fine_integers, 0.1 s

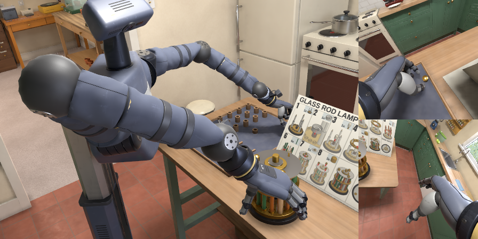R 414 -372 340, 0 0 -100, 100 0 0, 96, tips 15 -12 123, 21 106 124, 4 106 125, -13 107 122, -28 104 102. L 667 413 66, 19 -34 -92, -86 -51 0, 18, tips 15 -24 124, 15 -70 126, 7 -44 75, -10 -40 66, -21 -39 60. Base. Camera 287 -917 892, -8 87 -49, 99 3 -11
41407,-37230,34024,-22203,-22222,6,9600,1495,-1195,12309,2112,10565,12424,394,10619,12530,-1255,10669,12162,-2816,10436,10223,66729,41281,6638,25148,-14381,5073,1765,1490,-2409,12401,1522,-6965,12578,650,-4384,7456,-957,-3992,6646,-2144,-3902,5993,0,0,0

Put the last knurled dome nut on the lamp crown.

41357,-37222,34016,-22202,-22215,-4,9600,1493,-1192,12310,2113,10562,12425,394,10616,12531,-1256,10666,12164,-2816,10434,10224,67580,40836,4922,25212,-14350,5150,1774,1504,-2402,12403,1554,-7005,12531,647,-4385,7466,-960,-3991,6656,-2135,-3903,6000,0,1,-1
